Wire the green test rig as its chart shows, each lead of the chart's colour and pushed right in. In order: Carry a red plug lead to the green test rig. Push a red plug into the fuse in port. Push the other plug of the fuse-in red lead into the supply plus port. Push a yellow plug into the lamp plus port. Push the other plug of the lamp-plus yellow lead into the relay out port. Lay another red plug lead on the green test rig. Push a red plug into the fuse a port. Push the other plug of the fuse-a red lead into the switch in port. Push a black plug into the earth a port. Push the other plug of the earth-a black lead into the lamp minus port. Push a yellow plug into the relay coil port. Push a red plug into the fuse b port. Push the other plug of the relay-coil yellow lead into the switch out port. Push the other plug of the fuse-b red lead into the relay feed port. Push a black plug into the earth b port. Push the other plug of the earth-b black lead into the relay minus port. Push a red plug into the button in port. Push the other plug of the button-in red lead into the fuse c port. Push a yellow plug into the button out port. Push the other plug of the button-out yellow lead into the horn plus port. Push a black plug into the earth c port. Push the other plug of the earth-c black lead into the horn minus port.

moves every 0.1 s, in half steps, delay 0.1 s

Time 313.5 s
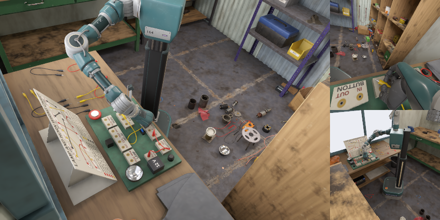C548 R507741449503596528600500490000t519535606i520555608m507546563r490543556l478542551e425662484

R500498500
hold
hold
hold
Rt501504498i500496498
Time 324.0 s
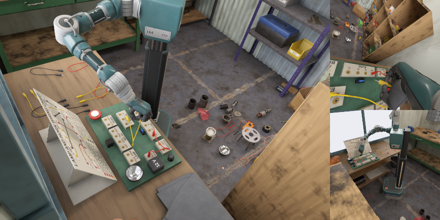C548 R501714426504596474600497501001t517535606i519556608m507545563r490543556l478542551e416646487

R495496466468486500500
R492496465468484500500
R492496465468484500500
R492500463468486500500
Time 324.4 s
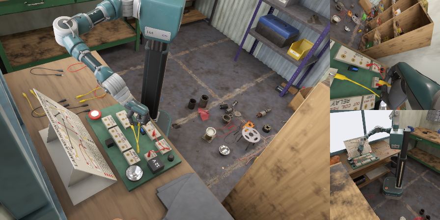C548 R500713418507588453599498512001t517535606i519556608m507545563r490543556l478542551e415649488

R491506455469486496500t502506497e503540508
R492510446470484491500
R492516439471484491500
R493522437470484491500
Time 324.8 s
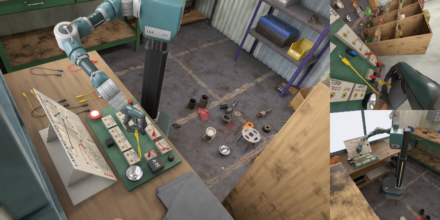C548 R498714407516576437597499523001t518535606i519556608m507545563r490543556l478542551e415657490

R496528438470484491500
R498534444470484491500
R498536456470484491500
R495536472470484491500t501506498i501492495
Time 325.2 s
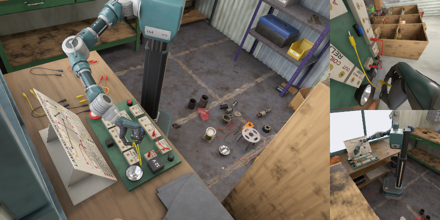C548 R497719394528561426594499534001t518535606i519556608m507545563r490543556l478542551e423674490

R498540488479490494500
R501542497e527526499
R504536501
R503528501
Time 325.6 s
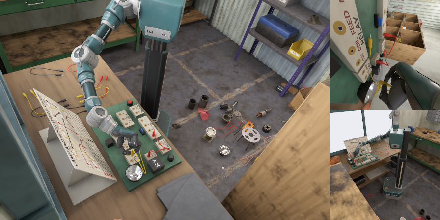C548 R496727390536548420591500541001t518535606i519556608m507545563r490543556l478542551e431684491

R503516503
hold
hold
R503498501
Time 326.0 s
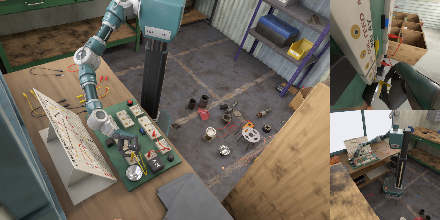C548 R496731390536548420591500541001t518534606i519555607m507545563r490543556l478542551e433685491

hold
hold
hold
Rt502511495i502490494
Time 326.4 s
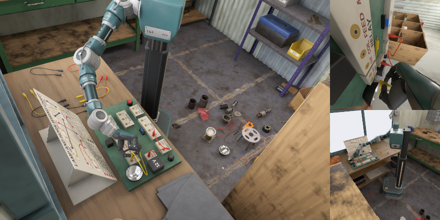C548 R496731390536548420591500541001t518534606i519555607m507545563r490543556l478542551e433685491

R501500502495500498500t502515492i503487491
R501502502492500496500
R501506504492500496500t502516492i503486491
R503504501492500496500
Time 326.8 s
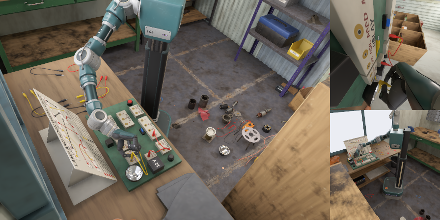C548 R496731390537545419591500541000t518535606i519555607m507545563r490543556l478542551e433687493

R505506502495498498500
R505504502
R503502501498500501500
hold
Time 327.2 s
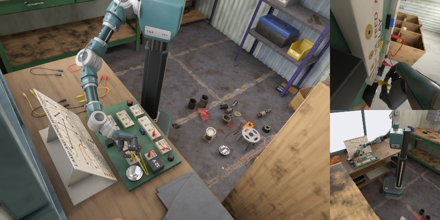C548 R497732390538542418591500542000t518535607i519555608m507545563r490543556l478542551e434689493

R503500501
hold
R503500503
R501502504
hold
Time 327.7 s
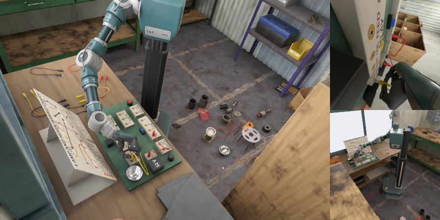C548 R497733390538542417591500542000t518535607i519555608m507545563r490543556l478542551e434689493

R501502502
R503502501
R503504501
hold
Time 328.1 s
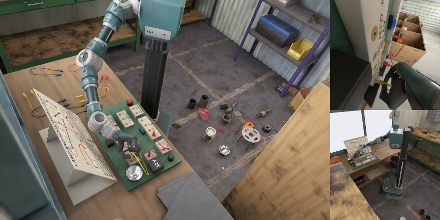C548 R497733390538541417591500542000t518535607i519555608m507545563r490543556l478542551e435689493

hold
R503502503
hold
hold
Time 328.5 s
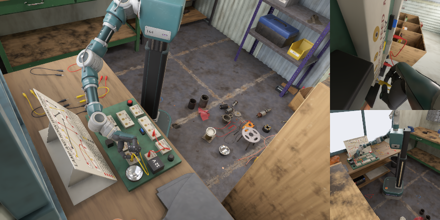C548 R497734390538542417591500542000t517535607i519555608m507545563r490543556l478542551e435690493

R503502501
hold
hold
hold
R501502502t503516491
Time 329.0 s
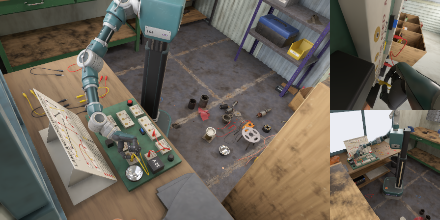C548 R497734390538542417591500542000t517535607i519555608m507545563r490543556l478542551e435690493

R501504502t503516490
hold
R503504501i503485491
hold
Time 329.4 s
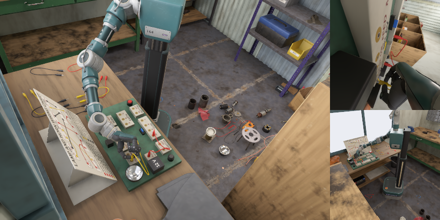C548 R496734390538542417591500542000t517535606i519555608m507545563r490543556l478542551e435690493

hold
hold
R503502501
R503504501
hold
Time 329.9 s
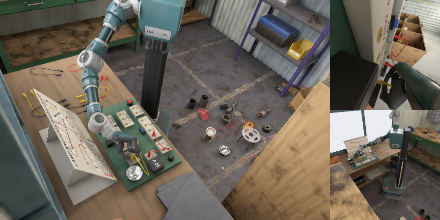C548 R496735390538542417591500542000t517535606i519555608m507545563r490543556l478542551e436690493

hold
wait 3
R501504502
R501506502
hold
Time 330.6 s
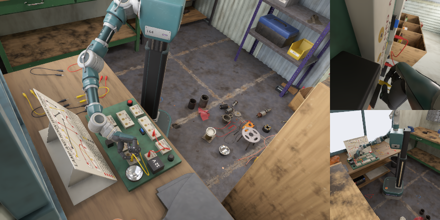C548 R496735390538542417591500542000t517535606i519555608m507545563r490543556l478542551e436690493

hold
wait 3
R503506501
R503508501
hold
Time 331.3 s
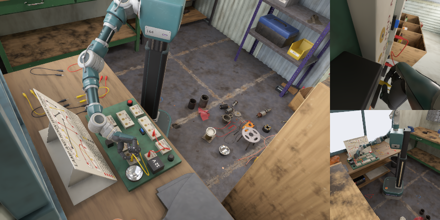C548 R496735390538541417591500542000t517535606i519555608m507545563r490543556l478542551e436690493

hold
hold
Rt505516490i503486491
hold
hold
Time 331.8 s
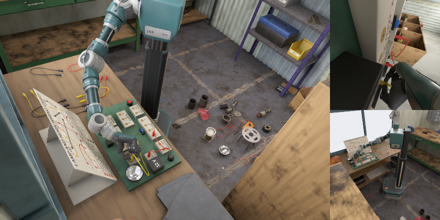C548 R496735389538541417591500542000t517535606i519555608m507545563r490543556l478542551e437690493

R501508504
R501510504
hold
hold
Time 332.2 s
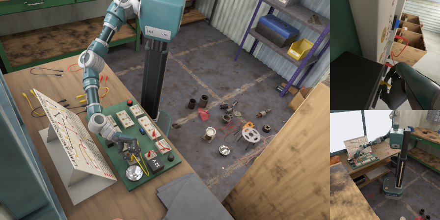C548 R496736389538541417591500542000t517535606i519555607m507545563r490543556l478542551e437690493

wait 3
R501512504
R501514504
hold
hold
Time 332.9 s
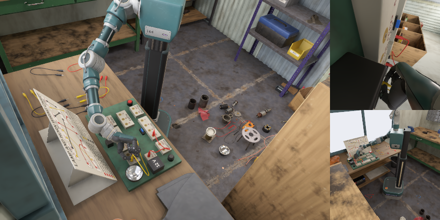C548 R496736390538541417591500542000t517535606i519555607m507545563r490543556l478542551e437690493

hold
hold
R501508504
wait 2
R501506504
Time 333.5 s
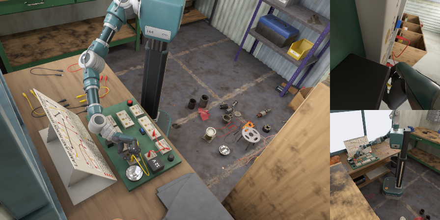C548 R496736390538541417591500542000t517535606i519555607m507545563r490543556l478542551e437691493

R503504503
R503500503
R503498503
hold
R501496504
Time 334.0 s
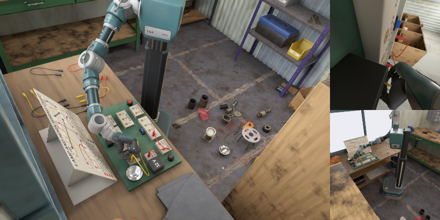C548 R496736390538542417591500542000t518535606i519555607m507545563r490543556l478542551e437691493

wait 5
R503496503
R503494503
hold
hold
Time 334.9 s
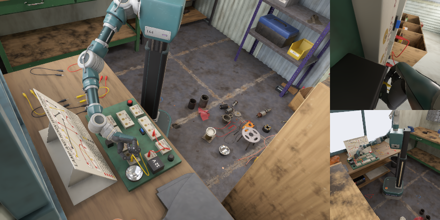C548 R496736390538542417591500542000t519535607i519555607m507545563r490543556l478542551e436691493

hold
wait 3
Rt501509495i501493496
R501498504t499500500i500499500
Rt500499500i500501500
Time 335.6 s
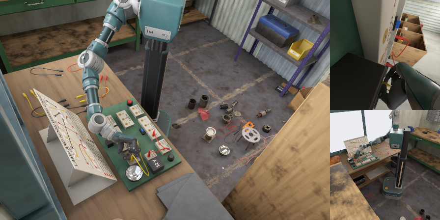C548 R496736390538541417591500542001t519534607i519555608m507545563r490543556l478542551e436691493

Rt500498500i500502500
Rt500498500i500502500
Rt500497501i500503500
Rt499496500i499506500m500499504r500500503l500498502
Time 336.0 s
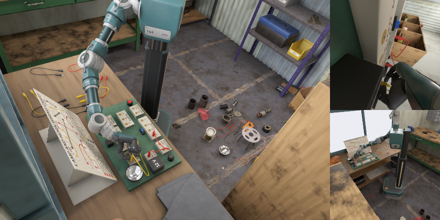C548 R496736390538541417591500542004t519532607i519557608m507545563r490543556l478542551e436691493

Rt499499499m500498507r500499504l501498503
Rm500498507r500497504l500498505
Rm499500506r500499505l500500504
R501500504m499500505l500500502
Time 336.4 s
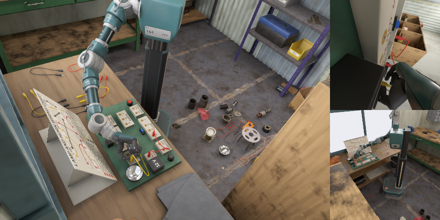C548 R496736390538542417591500542008t518530606i518563608m506543571r490540561l478539556e436691493

Rm500500502r500500504l500500502
Rt499500500m500500502r500500502
R503500501r500500502l500500502
R500498506
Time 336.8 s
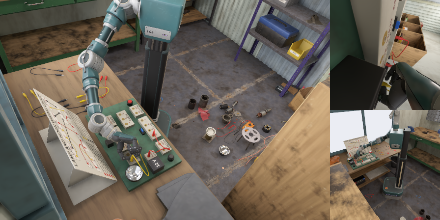C548 R496736390538542417591500542008t518530606i518563608m506543573r490540565l478539558e436691494

R496494514l501500501e481498506
R491490522
R488482527
R489476529
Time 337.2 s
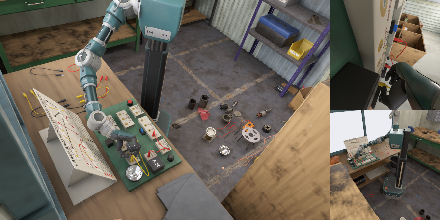C548 R495735393538542417591500541008t517530606i518563608m506543574r490541566l479539559e432691495

R492466526
R494460521
R495454516
R496448514e470474504
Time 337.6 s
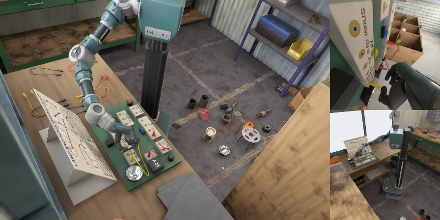C548 R493727398538542417591500541008t517530606i518563608m506543574r490541566l479539559e423688500

R498442511
R501446508
R502456506
R501472504
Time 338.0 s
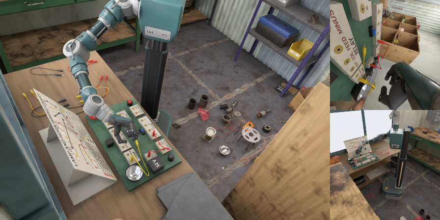C548 R492717399538542417591500542008t517530606i518563608m506543574r490541566l479539559e419683500

R503486501
hold
hold
hold
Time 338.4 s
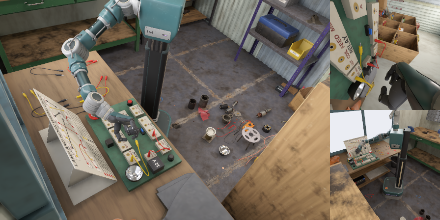C548 R492715399538542417591500542008t517530606i518563608m506543574r490541566l479539559e418682500

hold
R505500509504504501500t500497500i500503500
R510502516509508501500e486484503
R513504527514512504500
R516506535520516504500
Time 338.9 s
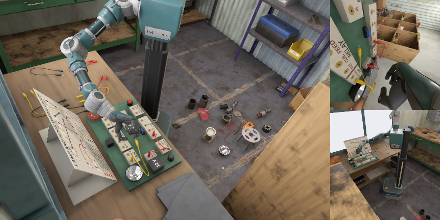C548 R493715401535545418592499538012t517528606i518566608m506543574r490541566l479539559e416680501

R521508542525520504500
R522508541527524506500
R522510539527524506500e486406467
R520512535529524505500
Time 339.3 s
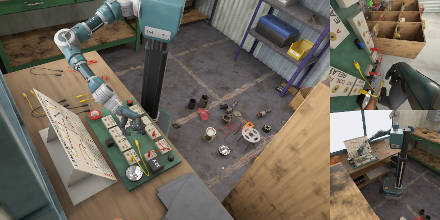C548 R496718409521560423597497524012t517527606i518566608m506543574r490541566l479539559e411670499

R517514532527522504500e512402456
R516514528525518504500
R515516526525518504500
R513514519527522504500
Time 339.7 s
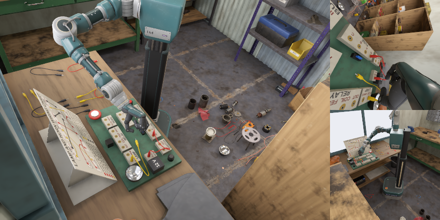C548 R498721415509573432600497509012t517527606i518566608m506543574r490541566l479539559e413651491

R511516513528524503500
R508516506528524503500
R505518502530522500500
R502524499531520498500
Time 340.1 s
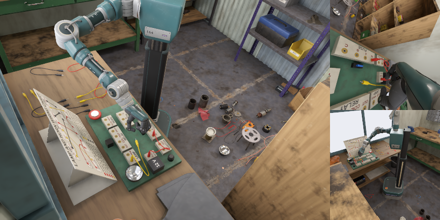C548 R499725417497585448600499492012t517527606i518566608m506543574r490541566l479539559e415653489

R501526496530520496500
R501528497530520496500
R504528499532520493500
R504530499532518493500
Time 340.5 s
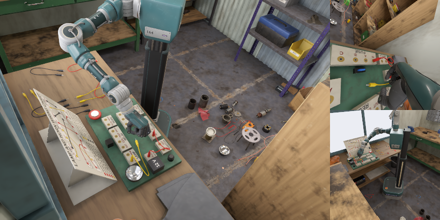C548 R499731418494595469598499478012t517527606i518566608m506543574r490541566l479539559e420654485

R503532497530518494500
R501538497525516494500e523526492
R499538498519512494500
R502532499511508496500
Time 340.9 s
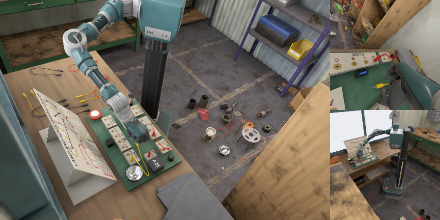C548 R499739417496599489594500466012t517527606i518566608m506543574r490541566l479539559e424659483

R504520499508506497500
hold
R503502501
hold
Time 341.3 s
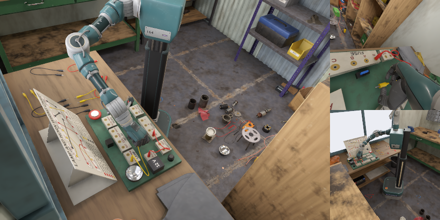C548 R499742417498600494593500463012t517527606i518566608m506543574r490541566l479539559e427663483

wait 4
R500500500
R499506498498498501500
R501510496498496501500
R501510497501496502500
